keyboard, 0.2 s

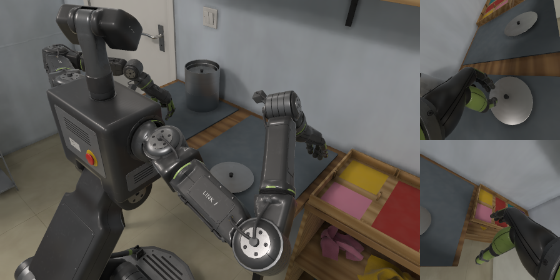R 246 541 668, 0 100 0, 86 0 52, 96, tips 15 -12 123, 21 106 124, 4 106 125, -13 107 122, -28 104 102. L -181 708 1137, 0 100 1, -100 0 7, 19, tips 15 -30 124, 24 -64 125, 6 -64 125, -10 -40 66, -22 -39 60. Base. Camera 1611, 1 59 81, 100 -2 0

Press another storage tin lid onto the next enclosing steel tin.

L> a6 f24 s7 x1
